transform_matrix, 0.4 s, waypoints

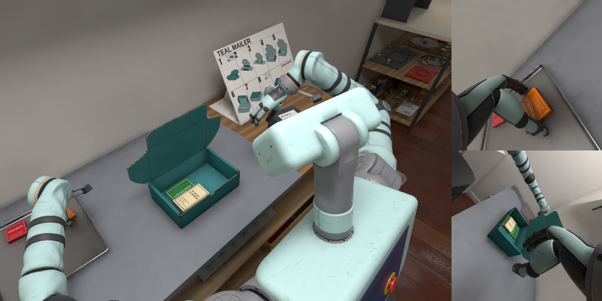R 444 -235 1044, 28 9 -96, 17 98 14, 36, tips 12 15 104, 17 64 105, 4 64 105. L 703 339 868, -1 4 -100, -99 -16 0, 77, tips 13 5 104, 18 -84 105, 4 -84 105. Base. Camera 23 332 1575, 52 -51 -68, -70 -71 0
right matrix: -0.945 0.168 0.280 0.444 0.199 0.976 0.087 -0.235 -0.258 0.138 -0.956 1.044; gripper: 0.036; thumb: 0.012 0.015 0.104; index: 0.017 0.064 0.105; middle: 0.004 0.064 0.105
left matrix: 0.163 -0.987 -0.005 0.703 -0.986 -0.163 0.035 0.339 -0.036 -0.001 -0.999 0.868; gripper: 0.077; thumb: 0.013 0.005 0.104; index: 0.018 -0.084 0.105; middle: 0.004 -0.084 0.105
base: 0.000 0.000 0.000

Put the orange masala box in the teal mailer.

right matrix: -0.945 0.168 0.280 0.444 0.199 0.976 0.086 -0.235 -0.259 0.137 -0.956 1.044
left matrix: 0.163 -0.987 -0.005 0.703 -0.986 -0.163 0.035 0.338 -0.036 -0.001 -0.999 0.865; gripper: 0.067; thumb: 0.013 -0.002 0.104; index: 0.018 -0.077 0.105; middle: 0.004 -0.077 0.105
